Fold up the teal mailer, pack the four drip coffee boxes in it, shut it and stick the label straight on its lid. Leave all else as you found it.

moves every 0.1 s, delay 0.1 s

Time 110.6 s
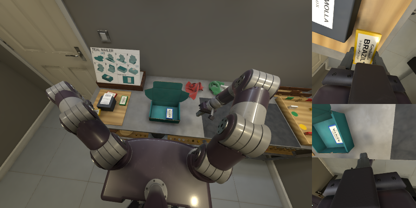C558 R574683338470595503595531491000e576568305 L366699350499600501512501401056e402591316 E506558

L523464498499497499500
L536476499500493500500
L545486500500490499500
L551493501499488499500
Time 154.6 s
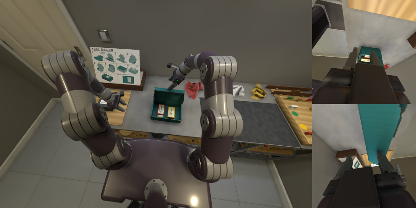C559 R521656381459590511487506401075e547564317 L441672344539592504509492599040e433558311 E506558

R497523474501500500500
R498513482500500499486
R499508485
R499508484
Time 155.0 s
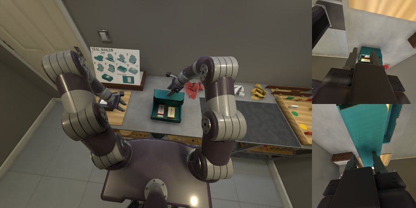C558 R520663372459590512486507401049e547563315 L442672345538592504509492599040e433558312 E506558

R498507482
R498507480500500500503
R498508478
R497511477500500500505
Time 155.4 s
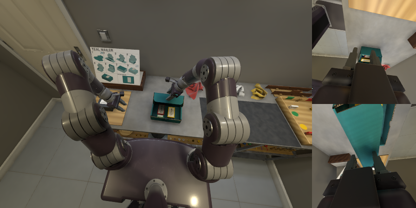C558 R519667363459590512486507401055e546561312 L442672345538592504509492599040e433558312 E506558

R497515478
R498517480
R498520483502500500500
R498523485503500500506
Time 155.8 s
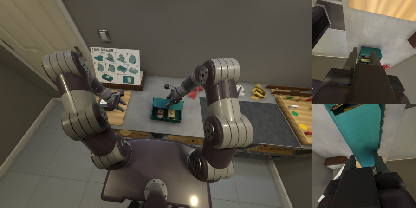C558 R518673355459590513486509401055e545562311 L442672345538592504509492599040e433558312 E506558

R499523488504500500500
R500521492505500499503
R500520494505500499500e497515502
R500519496504500499500
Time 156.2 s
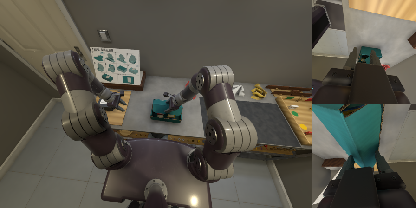C558 R517684351460589520486516402065e544569311 L442672345538592504509492599040e433558312 E506558

R500517497504500499500
R501515499505500499500
R501512498504500500500
R500509497503500500494
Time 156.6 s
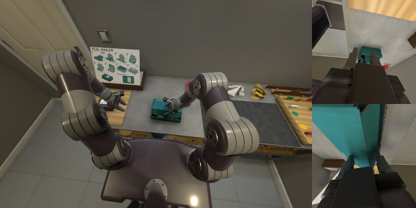C558 R517690351460588525487521403065e544575309 L442672345538592504509492599040e433558312 E506558

R500507496501500500496
R500506494500500500533
R499505487498500500500
R498504481496500500500
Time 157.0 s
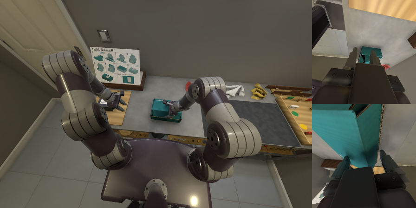C558 R517692348461588525487522403094e543577308 L442672345538592504509492599040e433558312 E506558

R498505484495500501500
R499506491495500501500
R500506496494500501500
R500506497494500501500
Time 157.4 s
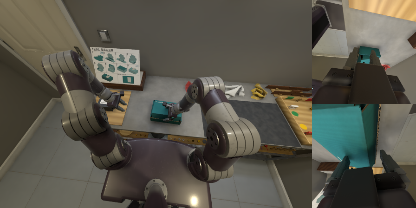C558 R516695344460590519487515402094e543577310 L442672345538592504509492599040e433558312 E506558

R500506498496500501500
R500506498497500501500
R500505499
R500505499498500500500
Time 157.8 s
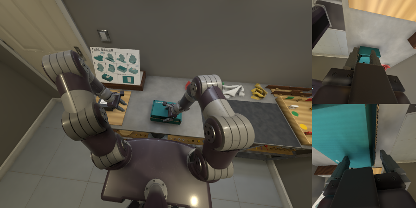C558 R516697344459590515487510401094e543579313 L442672345538592504509492599040e433558312 E506558

R500506499498500500500
R500506499
R500506499
R500506499
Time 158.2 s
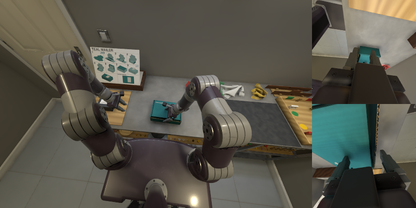C558 R516700344459590514487509401094e543582315 L442672345538592504509492599040e433558312 E506558

R499505495
R499507491
R498507488
R498506487
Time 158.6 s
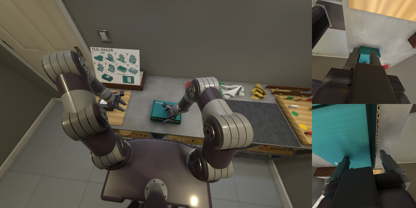C558 R516700343459590517486512402094e542582312 L442672345538592504509492599040e433558312 E506558

R498506488
R498506489
hold
R499506491
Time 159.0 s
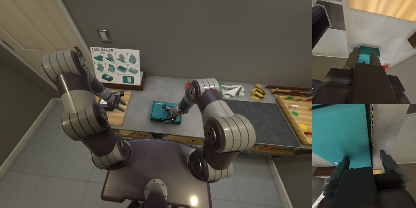C558 R516700341459590517486512402094e542582311 L441672345538592504509492599040e433558312 E506558

hold
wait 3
L501499500
hold
hold
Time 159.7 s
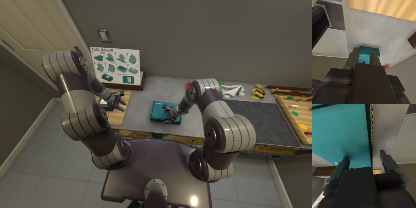C558 R516700341459590517486512402094e542582311 L442672345538592504509492599040e433558312 E506558

hold
R498503492
R498500492
R499497494
R501492496
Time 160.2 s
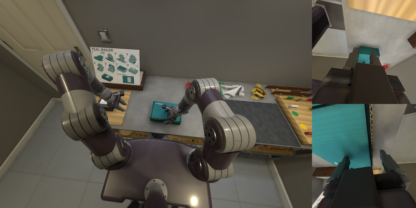C558 R515700340459590515486510401094e542581311 L442672345538592504509492599040e433558312 E506558

R510477496
R521465495499499500500
R531464494499499499500
R538468493499499499490
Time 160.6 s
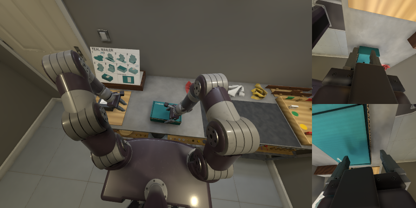C558 R522689338459590514487509401094e548569308 L442672345539592504509492599040e434558312 E506558

R543475494499499499500
R546480495499499499489
R547484494
R548486492499499498489
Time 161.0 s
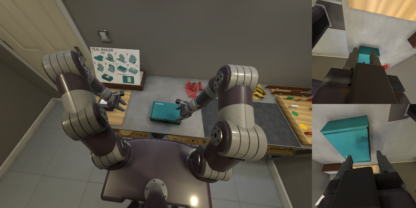C558 R540678337460591513488509401073e561561304 L442672345539592504509492599040e433558312 E506558

R549489492
R549490493499499498489
R550491494
R549493495499500498488
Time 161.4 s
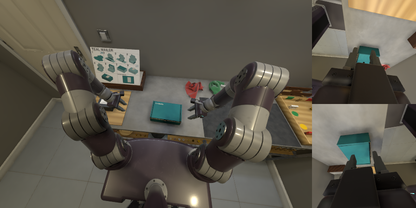C558 R562673334461591512490508401051e573558300 L442672345538592504509492599040e433558312 E506558

R541495494498499498500
R530496494
R516498496 L500500499
R505499498
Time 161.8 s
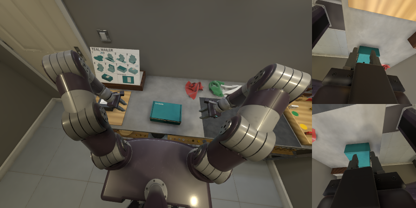C558 R577671332462592510491507401039e579558298 L441672345538592504509492599040e433558312 E506558

R500500499500500499500
hold
hold
hold
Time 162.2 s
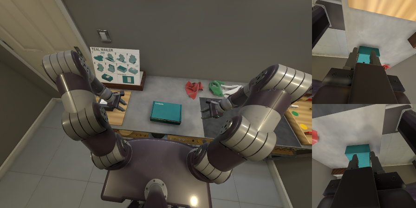C558 R578671332463592510491507401039e579558298 L442672345538592504509492599040e433558312 E506558

hold
R500500500
hold
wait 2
B500501499
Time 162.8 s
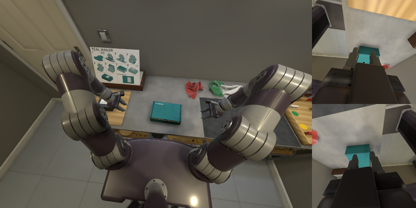C558 R578672332463592510491507401039e579558298 L442672345538592504509492599040e433558312 E506558

B500505499
B500511500
B500517501
B500522500
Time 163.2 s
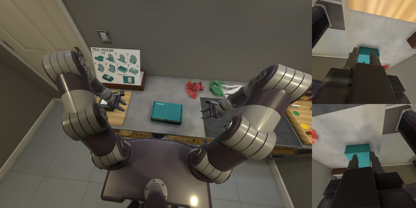C558 R577672332463592510491507401039e578558298 L441672345538592504509492599040e432558312 E506558

B500528500
B500533500
B500538501
B500542501
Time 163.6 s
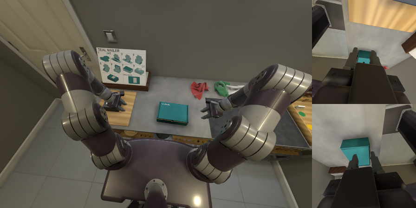C558 R577672332463592510491507401039e581558298 L441672345538592504509492599040e435558312 E506558

B500547500
B499552500
B499555501
R498498499 B500559501
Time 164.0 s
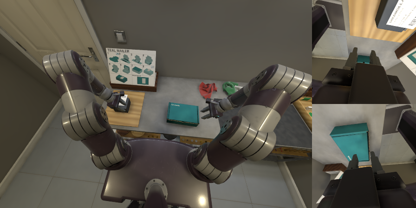C558 R577672332463592510491507401039e578558298 L441672345538592504509492599040e433558312 E506558

B500562500
B500565500
B500567501
B500570501
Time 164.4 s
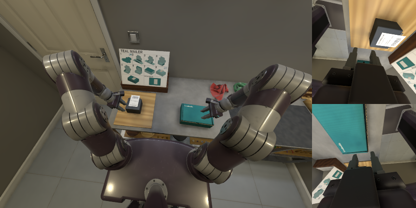C558 R577672332463592510491507401039e582558297 L441672345538592504509492599040e437558312 E506558

B499571501
B499572501
B500573501
B500573500
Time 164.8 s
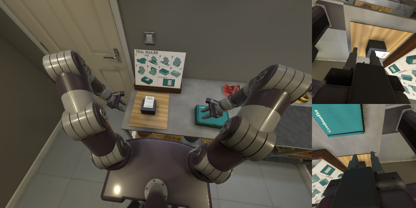C558 R577671332463592510491507401039e583558298 L442672345538592504509492599040e437558312 E506558

B500572500
B500572501
B500571501
B499570501
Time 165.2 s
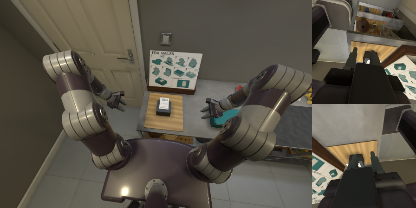C558 R578671332463592510491507401039e579558298 L442672345538592504509492599040e433558312 E506558

B499567501
B500564500
B500562500
B500559501
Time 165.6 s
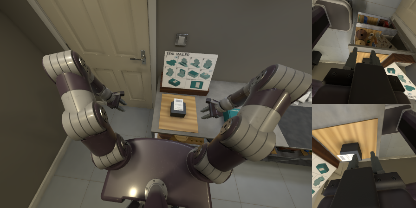C558 R578671332463592510491507401039e582558298 L442672345538592504509492599040e437558312 E506558

B500555501
B500551500
B500547500
B500542501
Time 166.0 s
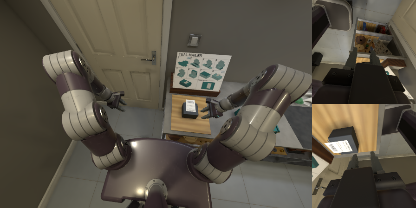C558 R578671332463592510491507401039e580558298 L442672345539592504509492599040e434558312 E506558

B499537501
B499532500
B500527500
B500522500
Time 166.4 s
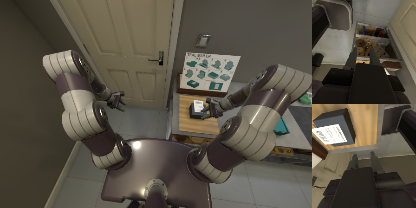C558 R578671332463592510491507401039e580558298 L442672345539592504509492599040e434558312 E506558

B500516500
B500510500
B500505500
hold
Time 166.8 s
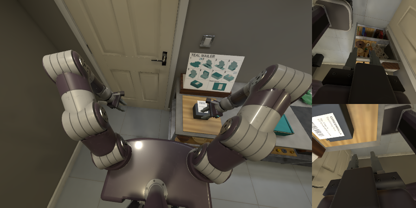C558 R578671332463592510491507401039e580558298 L442672345539592504509492599040e434558312 E506558

hold
hold
hold
hold
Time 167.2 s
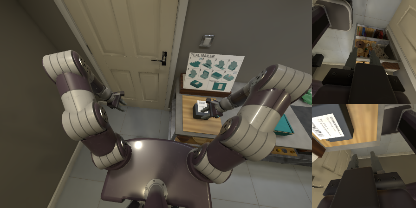C558 R577671332463592510491507401039e579558298 L442672345538592504509492599040e433558312 E506558

hold
R502501502501500499500
R505505508503499496500
R508508516505498493500
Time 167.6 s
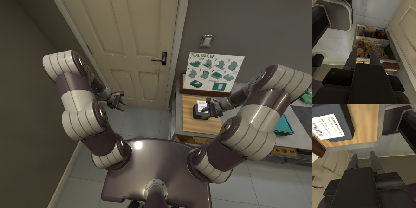C558 R578673334465593511492509401039e579559299 L442672345538592504509492599040e433558312 E506558

R511511524507497489500
R515514530509496486500
R518516536510495482500
R521516540511495479500e492514519
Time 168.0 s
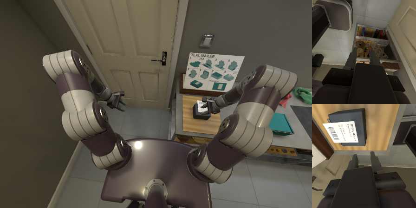C558 R584679347483596521501521402039e577564304 L442672345538592504509492599040e433558312 E506558

R523515543511494475500e490516521
R525512545510494472500e486518523
R524508544509494469500e482521524
R522503541508494466500
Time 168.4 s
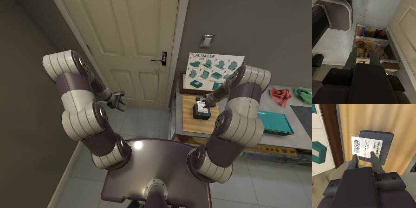C558 R595685367519592535521531407039e572572315 L442672345538592504509492599040e433558312 E506558

R521499533505496463500
R516493529503497461500e471530522 Le500500502
R510487519499498459500e467532519 Le499500503
R503482510495500458500e465534517 Le499500503
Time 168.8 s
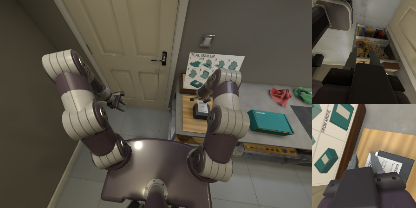C558 R602683379563567540541516410039e560583324 L442672345538592504509492599040e433557312 E506558

R496474507490502457500e463536516 Le499500503
R488470506483504458500
R482476505476504465500
R481487504471504475500
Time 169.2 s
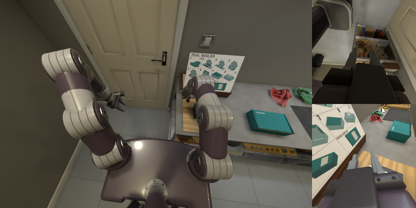C558 R598673382592528526535470411039e545598330 L442672345538592504509492599040e433557312 E506558

R483496504468503483500
R484501502467503488500
R484504499468504492500
R483505497470504495500
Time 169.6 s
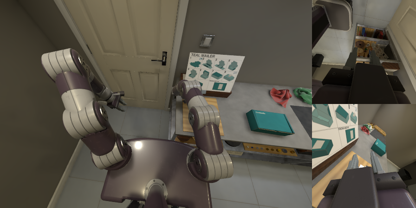C559 R590673384598518510520426436039e539610333 L442672345538592504509492599040e433557312 E506558

R482506496471503497500
R484506494473503499500
R485507493475503500500e493524495
R486506493478502501500e493523495 Le501502500
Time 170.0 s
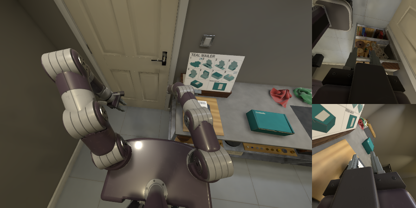C559 R582676381598517498516406471039e534619333 L442671345538592504509492599040e433557312 E506558

R488505493481502502500e494517497 Le500501501
R491505493485502502500
R493504495489501502500
R495502496493501501500
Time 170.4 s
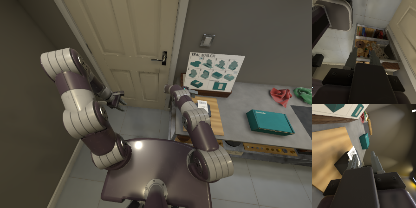C559 R577678379598519491518402495039e532624332 L442671345538592504509492599040e433557312 E506558

R498501497496501501500
hold
R501499499500500500500
hold
hold
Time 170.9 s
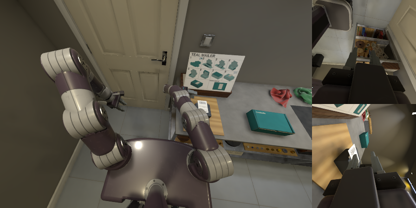C559 R577678379598519489519402498039e532625332 L442671345538592504509492599040e433557312 E506558

R501511498
R501523497500500500503
R502527498
R505526498501499500494e504539489
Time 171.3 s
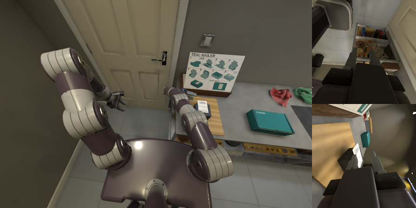C559 R577688378598519489519402498040e532636330 L442671345538592504509492599040e433557312 E506558

R511524497
R517520497
R521514496 Le502502498
R522507496
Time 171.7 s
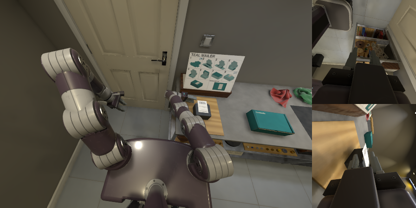C559 R583696378598519489519402498036e536647327 L442672345538592504509492599040e433557312 E506558

R518503496
R513501496500500500464
hold
R502499499
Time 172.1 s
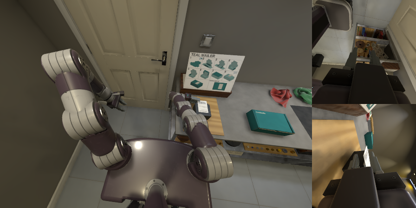C558 R589697377598519490518402498003e539645328 L442671345538592504509492599040e433557312 E506558

R501499499
R501501499
R501498500
R502492502
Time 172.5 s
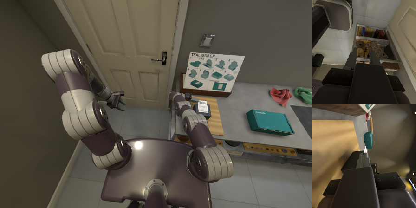C558 R589695377598518489518402498000e539644328 L442671345538592504509492599040e433557312 E506558

R502483506
R502477508
R501472508
R501470508500499500500
